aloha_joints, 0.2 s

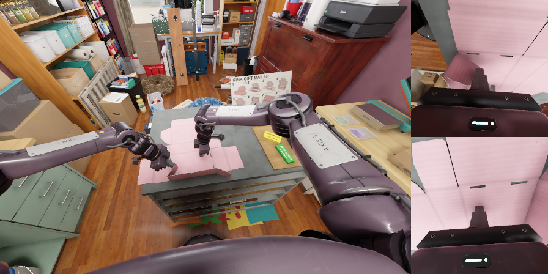R joints 88 11 -118 66 -58 12 57, 557 -52 16, 1 10 -99, -100 -2 -1, 0. L joints 83 43 -106 94 -49 10 51, 489 99 50, 0 -45 -89, 100 0 0, 0. Torso joints 791. Base. Head -9 49. Camera 131 -11 649, 65 -10 -75, -15 -99 0
[1.447, 0.758, -1.846, 1.645, -0.857, 0.183, 0.892, 0.00, 1.534, 0.198, -2.052, 1.149, -1.010, 0.207, 0.999, 0.00, 0.791, 0.000, 0.000, 0.000, -0.149, 0.851]

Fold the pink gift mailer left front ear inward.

[1.545, 0.657, -1.898, 1.491, -0.977, 0.243, 0.856, 0.00, 1.520, 0.196, -2.057, 1.141, -1.001, 0.210, 0.995, 0.00, 0.789, 0.000, 0.000, 0.000, -0.148, 0.851]
